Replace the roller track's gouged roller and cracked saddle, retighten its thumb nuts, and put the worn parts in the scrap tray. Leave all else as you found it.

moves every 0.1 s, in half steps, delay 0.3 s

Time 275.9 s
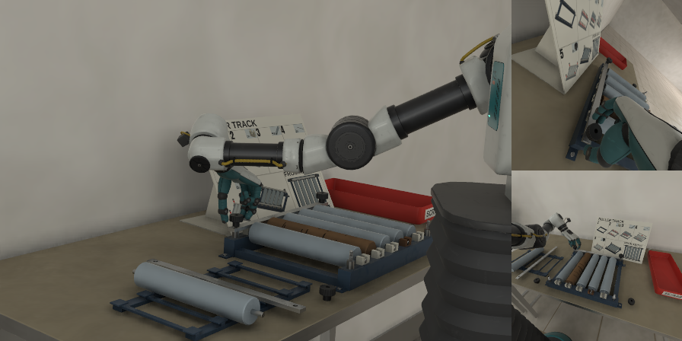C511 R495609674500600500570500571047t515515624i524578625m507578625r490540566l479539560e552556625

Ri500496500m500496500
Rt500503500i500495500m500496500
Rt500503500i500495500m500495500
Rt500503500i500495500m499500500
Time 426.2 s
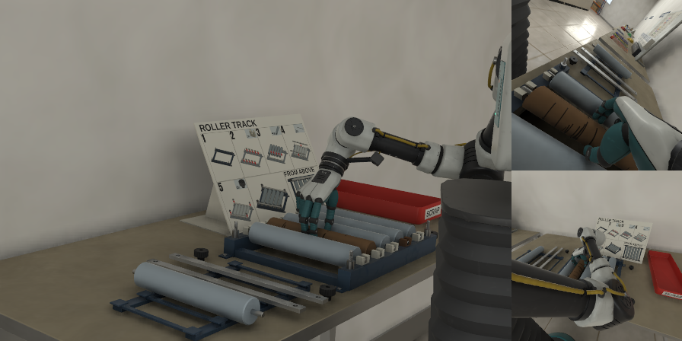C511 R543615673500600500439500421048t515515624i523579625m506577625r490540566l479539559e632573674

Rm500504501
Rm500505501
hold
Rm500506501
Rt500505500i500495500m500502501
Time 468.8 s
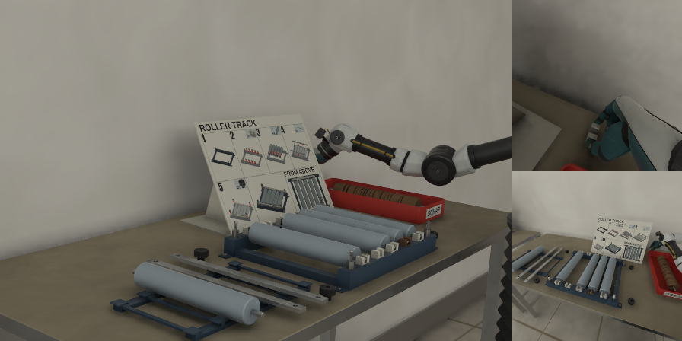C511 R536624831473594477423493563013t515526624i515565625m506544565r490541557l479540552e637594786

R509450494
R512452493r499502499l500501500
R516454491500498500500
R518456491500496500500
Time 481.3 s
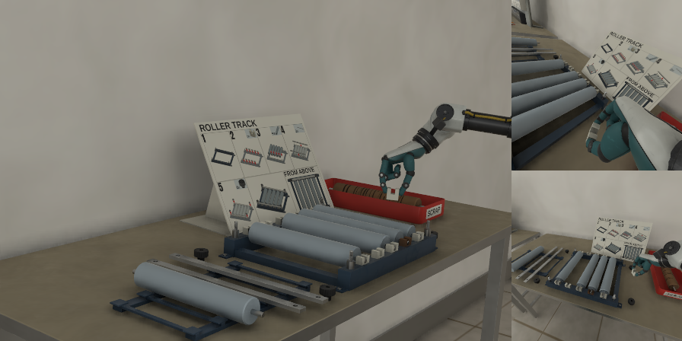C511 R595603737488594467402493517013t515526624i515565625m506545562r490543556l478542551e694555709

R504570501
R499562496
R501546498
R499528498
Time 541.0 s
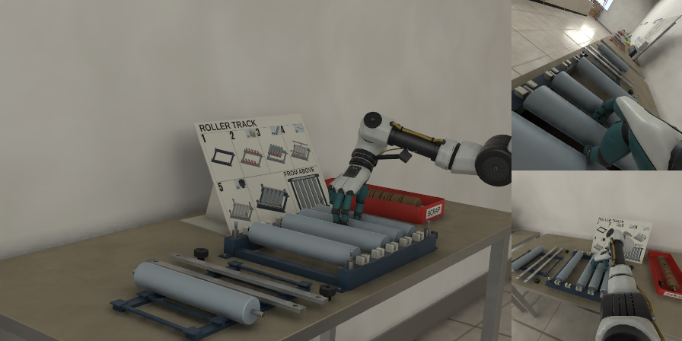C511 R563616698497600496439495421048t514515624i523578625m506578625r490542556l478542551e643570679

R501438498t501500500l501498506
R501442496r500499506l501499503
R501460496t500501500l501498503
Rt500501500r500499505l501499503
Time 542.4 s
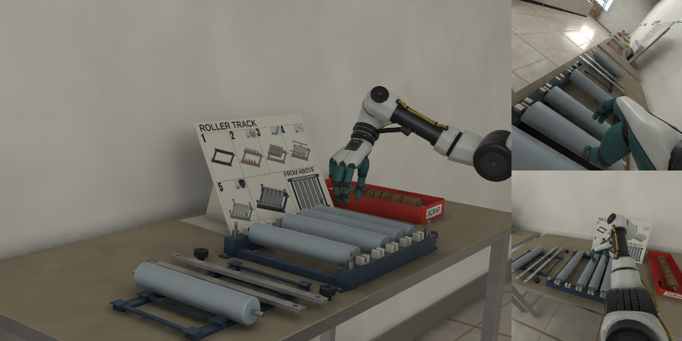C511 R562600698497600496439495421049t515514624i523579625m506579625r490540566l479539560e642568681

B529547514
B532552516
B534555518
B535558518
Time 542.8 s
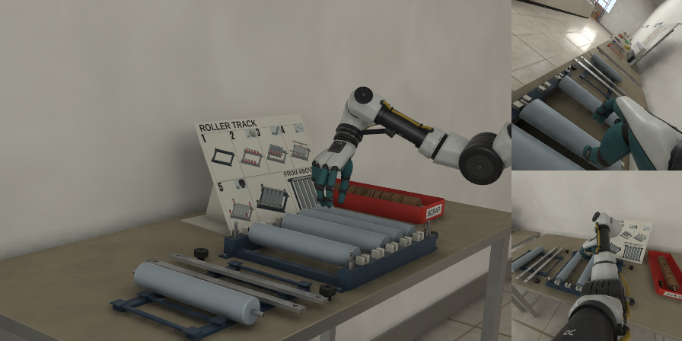C511 R548600683497600496441495419049t515514624i523579625m506579625r490540566l479539560e631568670

B536559518
B534556518
B532552517
B528546514
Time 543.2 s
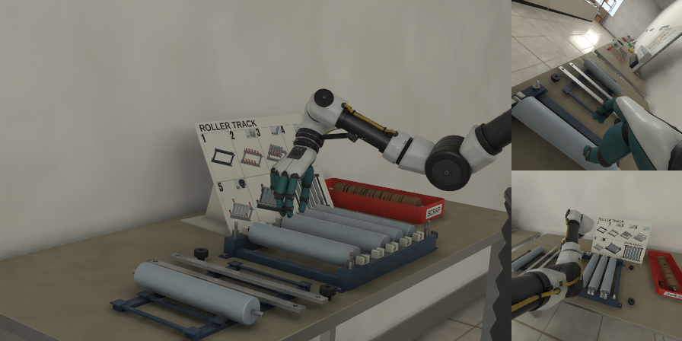C511 R524600657498600496445496416049t515514624i523579625m506579625r490540566l479539560e608568649

B524539512
B518530510
B512519506
B506509503
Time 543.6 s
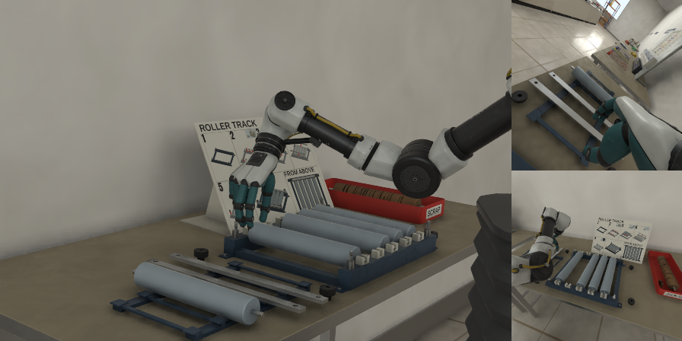C511 R504600632498600496449496414049t515514624i523579625m506579625r490540566l479539560e588568628

hold
hold
hold
hold
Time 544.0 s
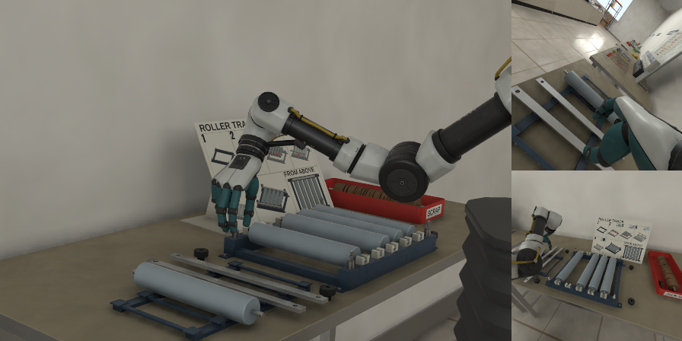C511 R497600624498600497451496413049t515514624i523579625m506579625r490540566l479539560e579568619

hold
hold
hold
hold
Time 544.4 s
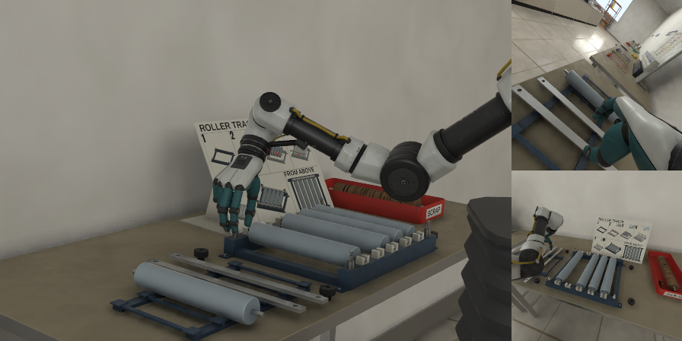C511 R498600625498600496451496413049t515514624i523579625m506579625r490540566l479539560e579568619

R496496485500502500500t500497500i501504500m500504500
R486498464500504500500t500496500i501505500m500505500
R475498438500506500500i500504500m500504500
R467500424500508500500
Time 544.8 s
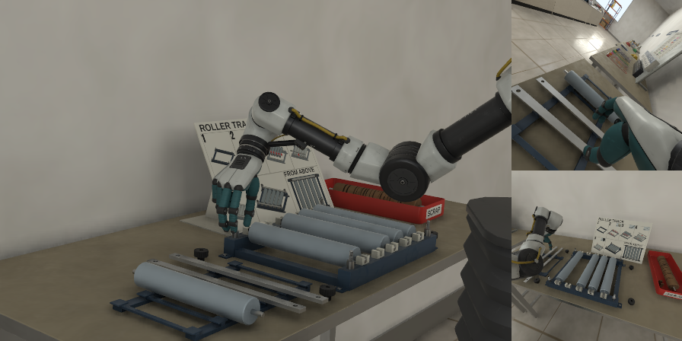C511 R497600625498600496451496413049t515514624i523579625m506579625r490540566l479539560e579568619

R463500417500508500500
R463500417501508502500
R464500419501508502500
R464502419501510502500
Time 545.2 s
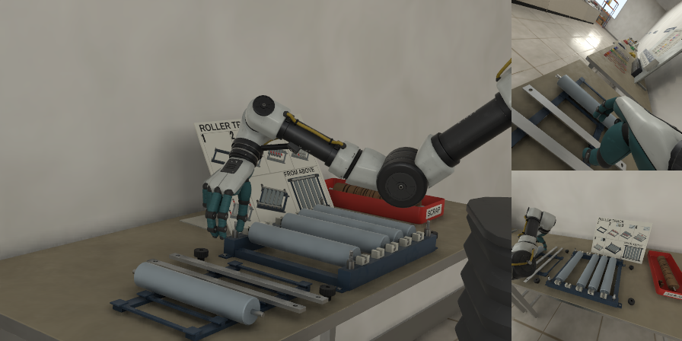C511 R492601613498600496447496415057t515511624i523583625m506583625r490540566l479539560e576570612

R464502419500510500500
R464506421502508499500
R470520434502506499500
R481538451
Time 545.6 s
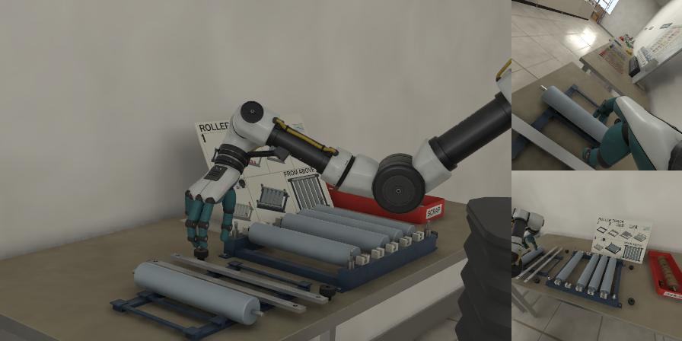C511 R485602598497600496442495419058t515510624i523583625m506583625r490540566l479539560e572570600

R493548475501502502500
R499542488
R501526498
hold
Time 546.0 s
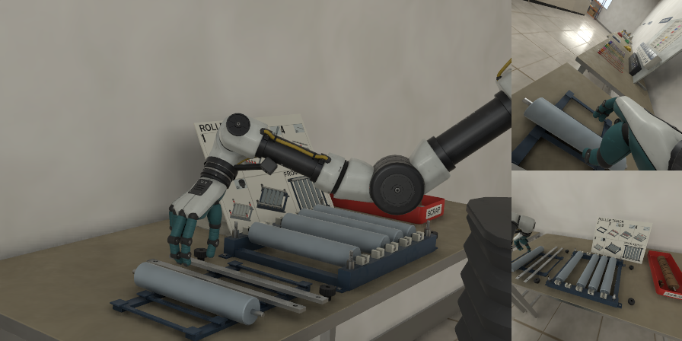C511 R479607587498600497439496421058t515510624i523583625m506583625r490540566l479539560e568569590

hold
hold
hold
R501502498
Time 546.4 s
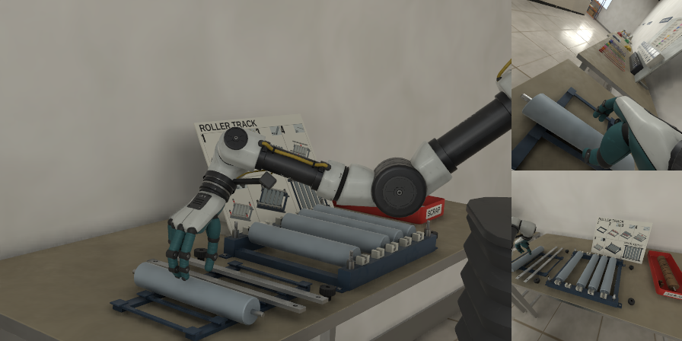C511 R479612586497600497439496421058t515510624i523583625m506583625r490540566l479539560e569570589

R501510498
R502518499500502500500
R502524499
R502528499
R501528498
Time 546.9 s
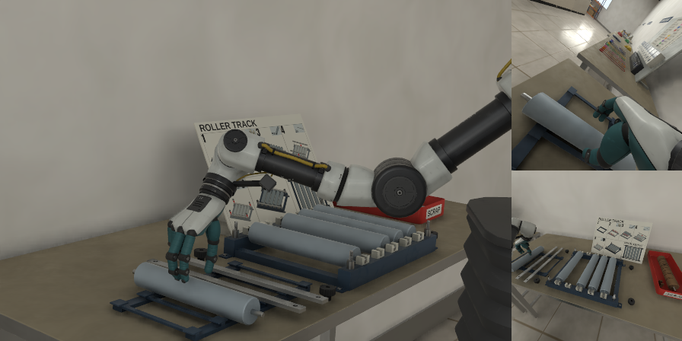C511 R479613586497600497439496421058t515510624i523583625m506583625r490540566l479539560e569570589

R501522498
R501514498
R501506498
hold
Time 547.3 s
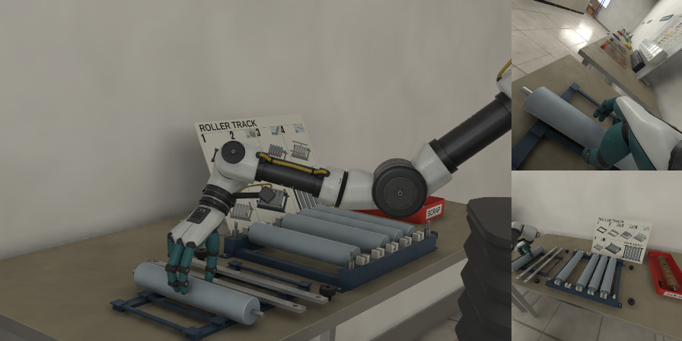C511 R479619587497600497438496421058t515510624i523583625m506583625r490540566l479539560e569570589

hold
Rt500506500i500495500m500495500
hold
Ri500495500m500495500
Rt500504500i500495500m500495500
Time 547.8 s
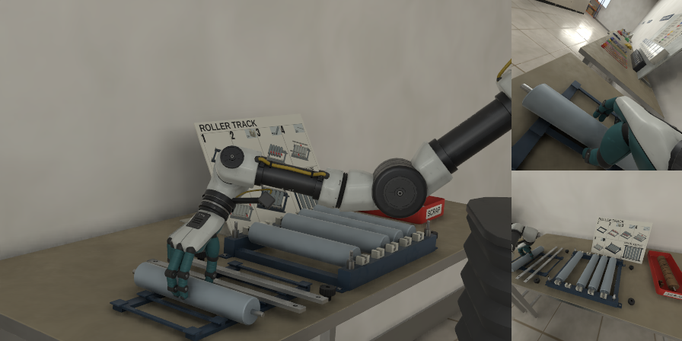C511 R479621586497600497438496421057t515511624i523583625m506583625r490540566l479539560e569570589

Rt500504500i500495500m500495500
Rt500499500i501500500m500499500
Rt501513498i500495499m500495498r500500499l500500499
Rt502527494i499488498m500489497r500500497l500500497
Rt503536489i498483496m499484495l501500497
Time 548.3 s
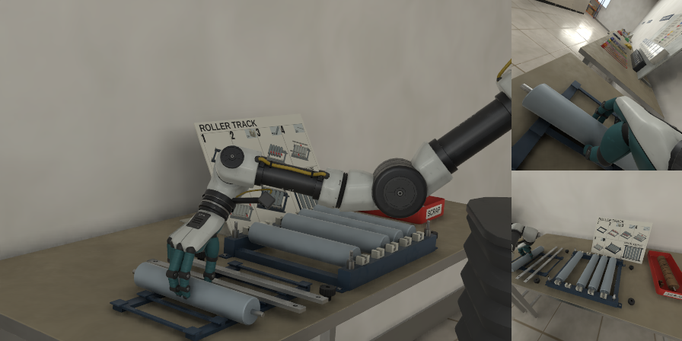C511 R479621586497600497438496421046t515515625i524576626m506577625r490540566l479539560e569570589

Rr500500497
Rt503535489i498480496m499481495r500500497l501501497
hold
Rm500481494r500500497
Rm500482494r500501497l500500498
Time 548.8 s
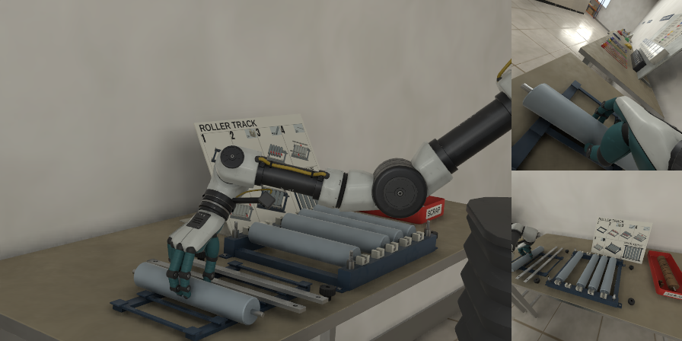C511 R479621587497600497438496421042t515519624i524576625m506576625r490540563l479539557e569570589

R501490498
R502476499r500501497l500500498
R504456499
R504436499
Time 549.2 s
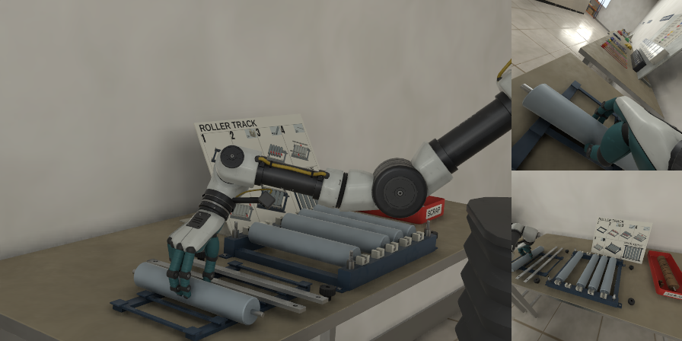C511 R479621586497600497438496421042t515518624i524575625m506575625r490540560l479540554e569570589

R510432506r500501499l500501499
R517434518
R528446534
R535456545r499501499l500501500
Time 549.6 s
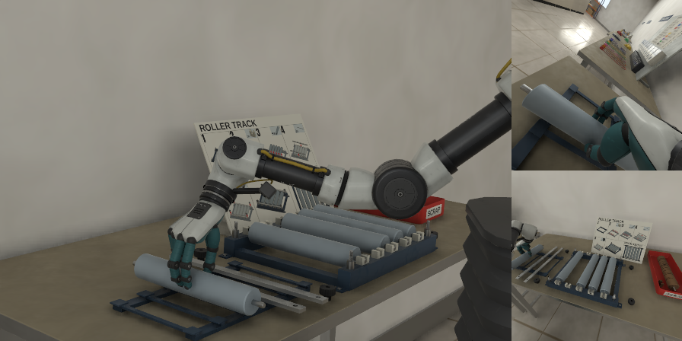C511 R479615587497600497438496421042t515518624i524575626m506575625r490541557l479540552e570571589

R538464550
R539466552
R541472553
R543480553
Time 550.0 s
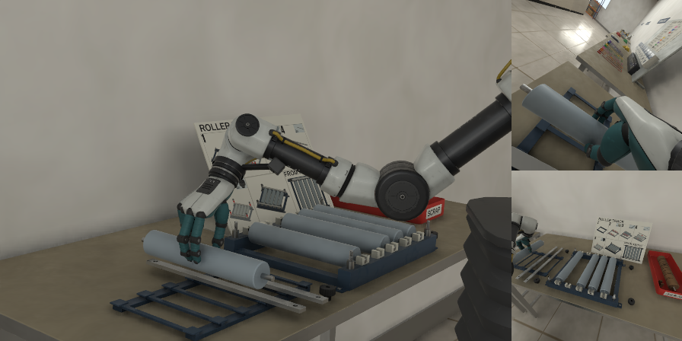C511 R483605592497600497438496421042t515518624i524575626m506575625r490542556l478541551e572572593

R544488555
R544492557
R545494558
R547494558
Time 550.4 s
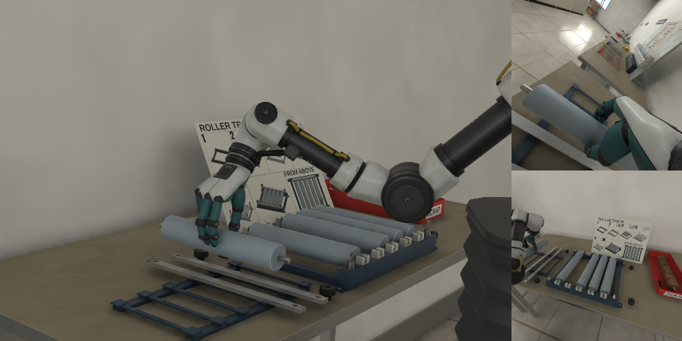C511 R491600603497600497438496421042t515518624i524575626m506575625r489543556l478542551e577575602

R547496558
R546494556
R544494557
R546494556
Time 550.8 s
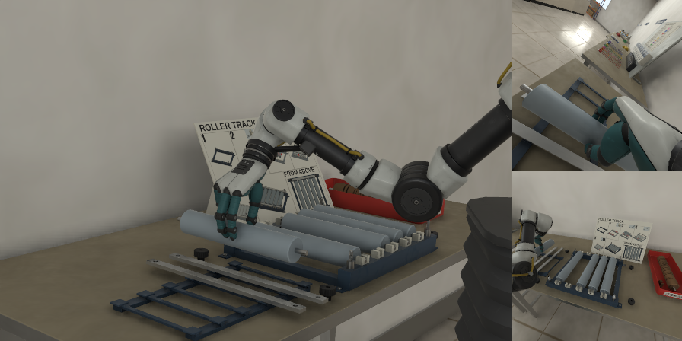C511 R499600614497600497438496421042t515518624i524575626m506575625r489543556l478542551e585576613

R544494557
R544494557t504535489r500501500
R544496557
R546496556
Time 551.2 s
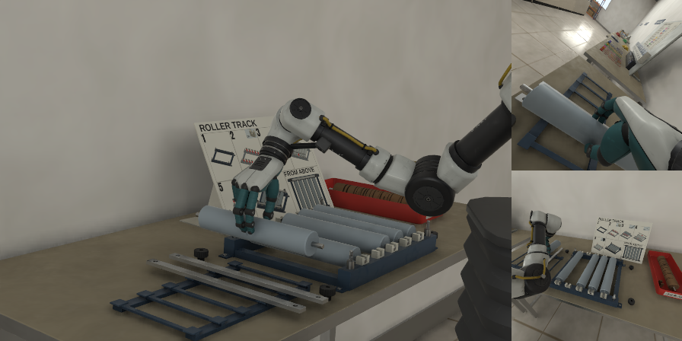C511 R507600625497600497438496421042t515518624i524575626m506575625r489543556l478542551e594575625

R546496556
R547496558
R546494556
R544494557
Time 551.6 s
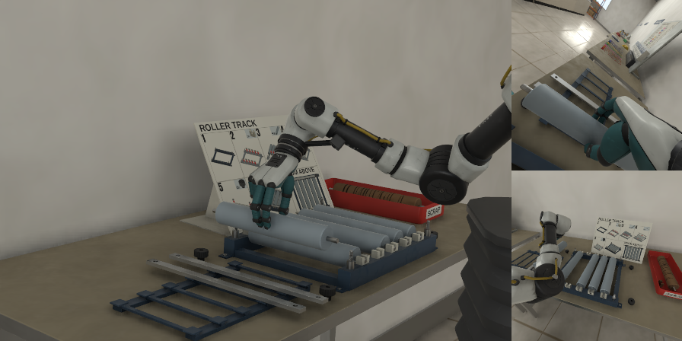C511 R516600636497600497438496421042t515518624i524575626m506575625r490543556l478542551e603571636

R544494557
R544494557
R546494556
R546494556
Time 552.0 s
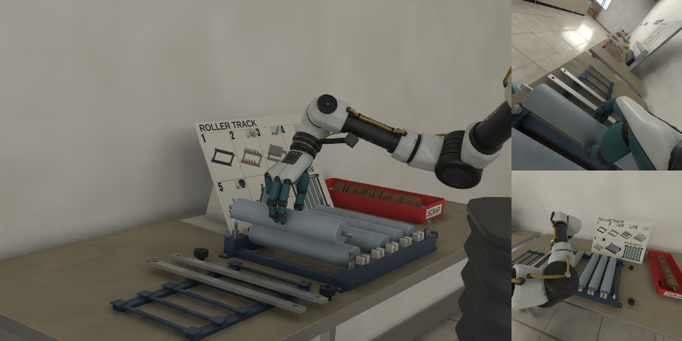C511 R524600648497600497438496421042t515518624i524575626m506575625r490543556l478542551e613564646

R547494558
R545494558
R544498555
R540506549
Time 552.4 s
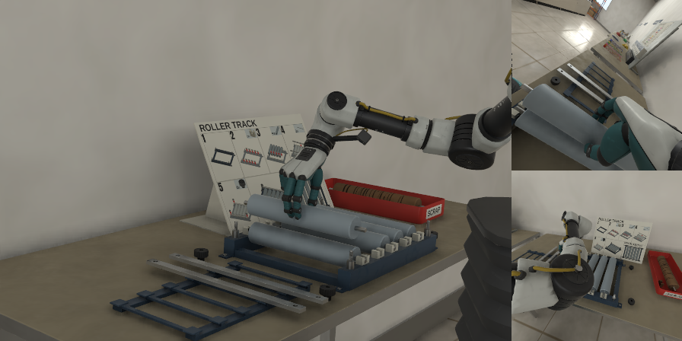C511 R532600659497600497438496421042t515518624i524575626m506575625r490543556l478542551e621556653

R530520535
R518540520
R508548506
R502544499
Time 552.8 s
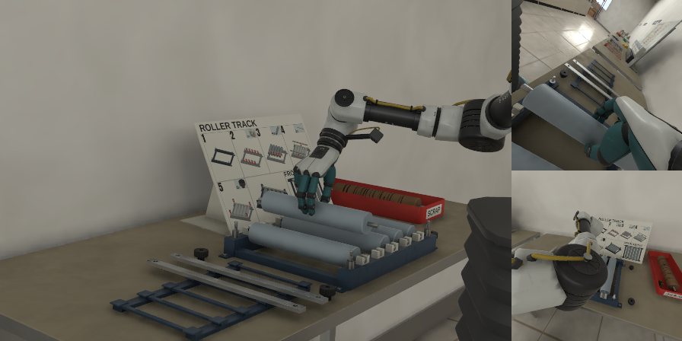C511 R540601670497600497438495421042t515518624i524575626m506575625r490543556l478542551e625548658

R501528498
hold
hold
R501494498
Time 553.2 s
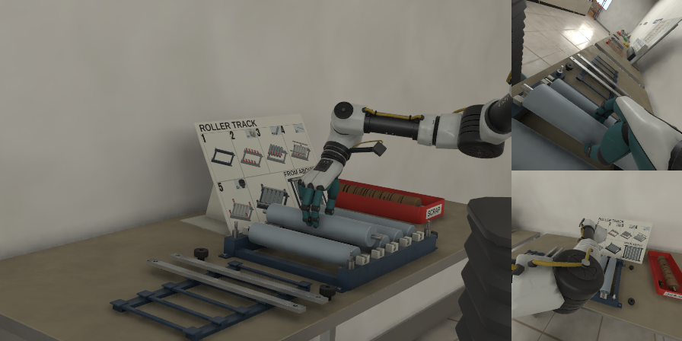C511 R543610673497600496438495421042t515518624i524575626m506575625r490543556l478542551e624552656

hold
hold
hold
R501498496500498500500
R503502495
